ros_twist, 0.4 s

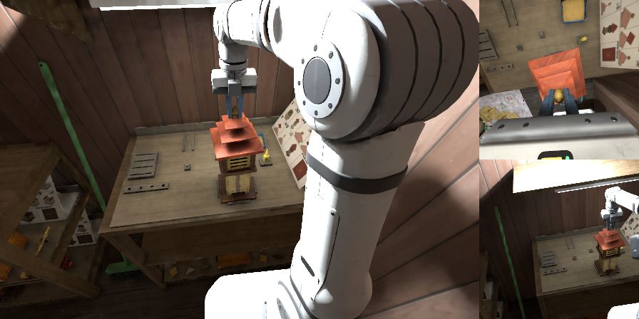R 518 106 376, 0 0 -100, -3 -100 0, 18. Head -6 46. Camera 4 142 722, 69 -7 -72, -10 -100 0

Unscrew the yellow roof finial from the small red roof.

twist: {linear: {x: -0.001, y: 0.000, z: -0.002}, angular: {x: 0.01, y: 0.00, z: 0.30}}
gripper: {position: 0.000}
head: {pan: 0.00, tilt: 0.00}
